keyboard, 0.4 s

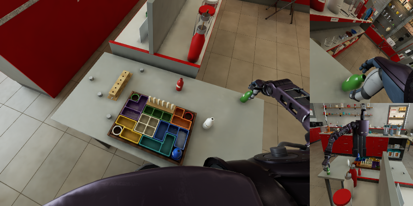R 496 622 403, 0 100 0, 38 0 93, 56, tips 13 5 105, 20 74 106, 5 74 105, -8 34 56, -18 33 50. Base. Camera 700, 0 88 48, 100 0 0

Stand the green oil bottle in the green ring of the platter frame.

> f9 x1
